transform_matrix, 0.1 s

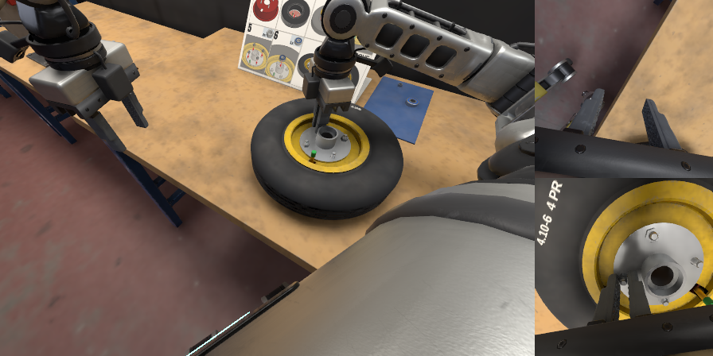R 365 -336 84, -1 0 -100, -92 39 1, 12. L 466 10 152, 0 0 -100, 65 -76 0, 50. Base. Head -32 54. Camera 102 -39 409, 50 -31 -81, -53 -85 0
right matrix: -0.386 -0.922 -0.006 0.365 -0.922 0.386 0.000 -0.336 0.003 0.006 -1.000 0.084; gripper: 0.012
left matrix: 0.758 0.652 0.000 0.466 0.652 -0.758 0.002 0.010 0.002 -0.002 -1.000 0.152; gripper: 0.050
base: 0.000 0.000 0.000
head: -0.557 0.943

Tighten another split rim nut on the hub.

right matrix: -0.435 -0.901 0.001 0.366 -0.901 0.435 -0.005 -0.337 0.004 -0.004 -1.000 0.085; gripper: 0.000
left matrix: 0.759 0.652 0.000 0.466 0.652 -0.759 0.002 0.010 0.002 -0.002 -1.000 0.152
